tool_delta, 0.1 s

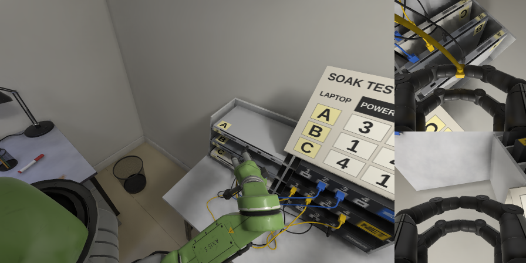R 687 400 65, 36 88 30, -64 0 77, 0, tips 18 -6 130, 18 5 131, -18 5 130, -18 -5 131. L 168 467 366, 18 49 85, -59 -64 49, 7, tips 19 11 130, 18 -12 130, -18 -6 130, -18 5 130. Base. Head 25 41. Camera 1536, 0 66 75, 100 0 0

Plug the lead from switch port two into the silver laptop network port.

R500500500t500515488i500477481m500477482r500524481 L497495513486498517493t500493496i502514491m500510494r500489492 B500500500 E499500
